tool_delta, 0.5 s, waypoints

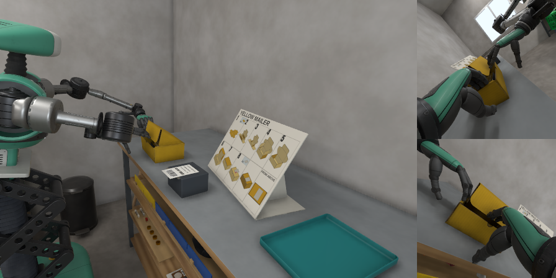R -334 379 1116, 53 79 30, 69 -61 38, 96, tips 15 -12 123, 21 105 124, 4 107 125, -12 107 122, -28 103 103. L -336 371 1266, 31 82 -48, -42 57 71, 57, tips 15 -11 125, 21 -83 126, 4 -83 125, -13 -83 122, -27 -83 111. Base. Camera 1224, 1 29 96, 100 -4 0

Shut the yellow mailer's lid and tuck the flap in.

R500500502501500500500t500500500i500500500m500500501r500500500l500501499 L499501492497501499494t500500500i500500500m500513498r500500500l499497499 B500500500
